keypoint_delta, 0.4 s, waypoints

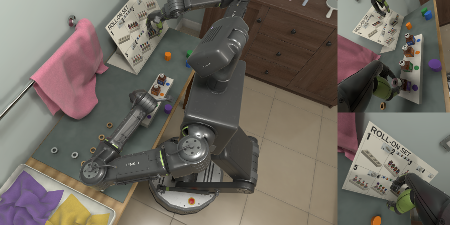R -19 854 953, 0 100 -1, -77 1 64, 33, tips 15 23 124, 23 71 125, 6 71 125, -10 41 66, -21 39 60. L -65 939 558, -8 100 -2, 26 0 -96, 11, tips 17 -29 124, 15 -65 125, 6 -45 63, -10 -43 56, -22 -42 51. Base. Camera 1836, 5 87 49, 100 -6 0

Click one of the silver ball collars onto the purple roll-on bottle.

R500500500503501498495501503t500500500i500501500m500501500r500500500l500500500 L500507500497499511503499490t502477492i503522492m500500500r500500500l500500500 B500500500
